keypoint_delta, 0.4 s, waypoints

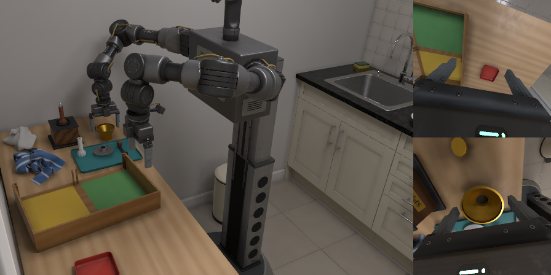R -448 949 1761, 0 100 0, 87 0 49, 110. L -179 684 1095, 0 100 0, 53 0 -85, 110. Base. Camera 1010, 2 49 87, 100 -5 0

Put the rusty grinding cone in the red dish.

R499420502494500514510500478 L500500500 B500500500
